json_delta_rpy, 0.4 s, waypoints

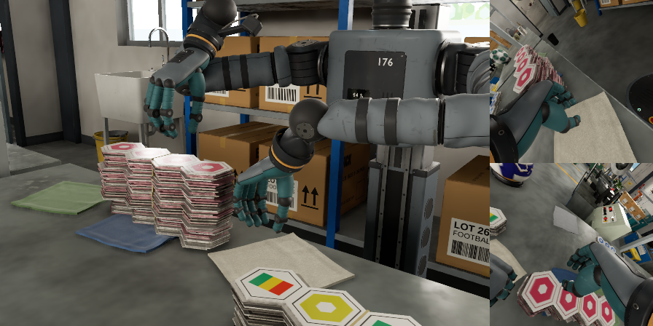R 433 -198 217, 0 0 -100, 100 -9 0, 30, tips 15 25 124, 21 69 126, 4 69 125, -12 70 122, -27 72 109. L 362 -59 59, 0 0 -100, 23 97 0, 25, tips 15 -27 124, 21 -67 126, 4 -66 125, -12 -67 122, -27 -70 109. Camera 960 382 369, -74 -62 -27, -64 77 0

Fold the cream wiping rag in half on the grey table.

{"right": {"position": {"x": 0.6, "y": -0.4, "z": -0.6}, "thumb": {"thumb_x": 0.1, "thumb_y": -0.3, "thumb_z": 0.1}, "index": {"index_x": 0.0, "index_y": 0.2, "index_z": 0.0}, "middle": {"middle_x": 0.0, "middle_y": -0.4, "middle_z": 0.2}, "ring": {"ring_x": 0.0, "ring_y": -0.1, "ring_z": 0.0}, "little": {"little_x": 0.2, "little_y": 0.4, "little_z": 0.3}}, "left": {"position": {"x": -6.9, "y": -15.1, "z": -40.7}, "rotation": {"roll": -0.3, "pitch": -0.3, "yaw": -1.1}, "grip": 0.25, "thumb": {"thumb_x": 0.1, "thumb_y": 0.0, "thumb_z": 0.0}, "index": {"index_x": 0.0, "index_y": 0.5, "index_z": 0.2}, "ring": {"ring_x": 0.0, "ring_y": 0.1, "ring_z": 0.0}, "little": {"little_x": 0.1, "little_y": 0.1, "little_z": 0.0}}}
